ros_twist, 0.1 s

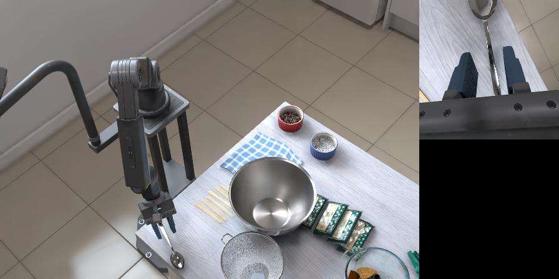R 348 -274 51, 50 -20 -84, -37 -93 0, 36. Camera 1094 -723 1555, -46 41 -79, 72 69 -6

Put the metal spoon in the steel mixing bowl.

twist: {linear: {x: 0.022, y: -0.013, z: -0.084}, angular: {x: 0.00, y: 0.00, z: 0.00}}
gripper: {position: 0.031}
